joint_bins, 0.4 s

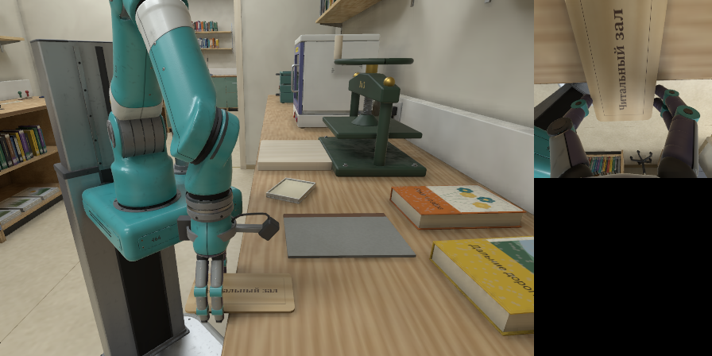R joints 9 29 114 -11 43 24, 412 -55 8, 0 0 -100, 72 -70 0, 77, tips 0 -47 123, 10 45 124, -10 45 124. Torso joints 528. Camera 727 -253 317, -68 65 -35, 69 72 -1

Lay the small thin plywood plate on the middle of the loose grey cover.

124 111 122 120 155 124 146 128 131 128 128 125 128 128 125 128 128
